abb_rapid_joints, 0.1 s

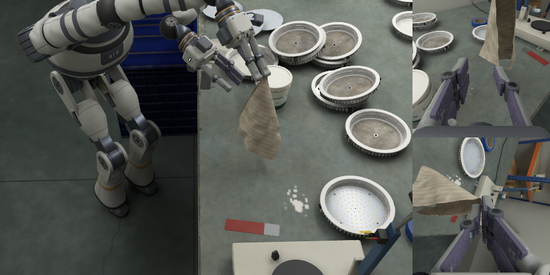R joints 152 -21 53 30 101 68 -29, 666 32 1035, 80 -17 -57, 56 -12 82, 1. L joints 148 21 68 119 -137 -84 110, 549 64 930, 92 7 -37, 8 -100 0, 39. Torso joints 344. Camera 1235 -724 1761, -50 50 -71, 72 70 -2
T_ROB_R: MoveAbsJ [152.0,-20.5,53.1,29.8,100.7,67.6,-28.5], vmax, fine, tool0;
T_ROB_R: g_MoveTo 1.2;
T_ROB_L: MoveAbsJ [147.5,21.3,68.3,118.6,-136.9,-84.2,110.2], vmax, fine, tool0;
T_ROB_L: g_MoveTo 38.9;
Set_torso [344.4];

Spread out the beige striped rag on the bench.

T_ROB_R: MoveAbsJ [152.0,-20.4,53.0,30.2,100.5,67.3,-28.1], vmax, fine, tool0;
T_ROB_R: g_MoveTo 0.0;
T_ROB_L: MoveAbsJ [147.6,21.6,68.3,118.7,-137.0,-83.9,110.0], vmax, fine, tool0;
